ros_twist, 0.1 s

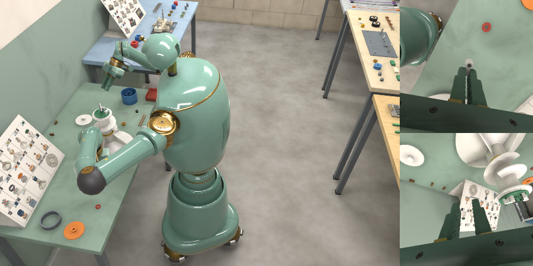R 496 -144 1009, 37 53 -76, -82 57 0, 20. L 376 269 867, 0 0 -100, 94 34 0, 5. Base. Camera -220 1119 1992, 13 -72 -69, -98 -19 0

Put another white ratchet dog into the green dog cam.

right_twist: {linear: {x: 0.000, y: 0.000, z: 0.000}, angular: {x: 0.00, y: 0.00, z: 0.00}}
right_gripper: {position: 0.020}
left_twist: {linear: {x: 0.023, y: -0.049, z: 0.049}, angular: {x: -0.08, y: 0.00, z: -0.71}}
left_gripper: {position: 0.005}
cmd_vel: {linear: {x: 0.000, y: 0.000}, angular: {z: 0.00}}
